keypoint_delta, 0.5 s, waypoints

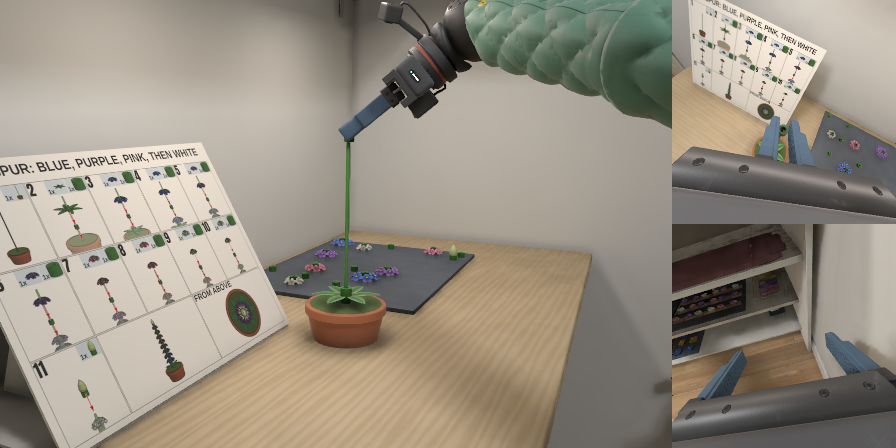R 703 517 1229, -74 54 40, 47 0 88, 110. L 20 31 870, -76 64 8, 10 0 99, 13. Base. Camera 1082, 0 18 98, 100 -1 0

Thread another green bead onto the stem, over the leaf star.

R500500500 L499579500500499496501499505 B500500500
